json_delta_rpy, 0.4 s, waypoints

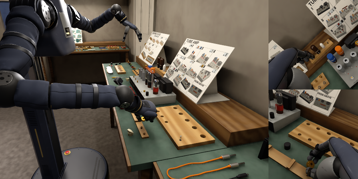R 476 -297 59, -6 40 -91, 94 33 9, 13, tips 15 33 125, 24 61 126, 7 62 125, -10 42 57, -22 41 52. L 458 328 314, 0 0 -100, -100 0 0, 96, tips 15 12 123, 21 -106 124, 4 -106 125, -13 -107 122, -28 -104 102. Base. Camera 401 -915 450, 6 92 -38, 100 -6 0

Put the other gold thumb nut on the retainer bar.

{"right": {"position": {"x": 38.1, "y": 133.2, "z": 63.5}, "rotation": {"roll": -9.7, "pitch": -1.4, "yaw": -0.1}, "grip": 0.00, "thumb": {"thumb_x": 1.0, "thumb_y": 7.8, "thumb_z": -2.0}, "index": {"index_x": -1.3, "index_y": -4.9, "index_z": -1.5}, "middle": {"middle_x": -0.4, "middle_y": -3.7, "middle_z": -1.3}, "ring": {"ring_x": -0.2, "ring_y": -0.4, "ring_z": 0.2}, "little": {"little_x": 0.5, "little_y": -0.2, "little_z": 0.1}}, "left": {"position": {"x": 0.4, "y": 0.8, "z": -0.5}, "rotation": {"roll": -0.1, "pitch": 0.0, "yaw": 0.0}}}
